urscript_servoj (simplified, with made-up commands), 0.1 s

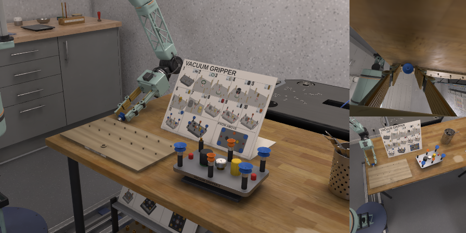R joints -70 80 76 -18 86 -8, 331 529 31, 0 -89 -46, 100 0 0, 54. Torso joints 252. Base. Camera 1532 -524 650, -61 70 -37, 75 66 0
servoj([-1.2237, 1.3997, 1.3190, -0.3102, 1.4965, -0.1431])
rq_move(177)
set_torso([0.252])
set_base([0.000, 0.000, 0.0000])

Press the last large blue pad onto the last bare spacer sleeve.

rq_move(213)
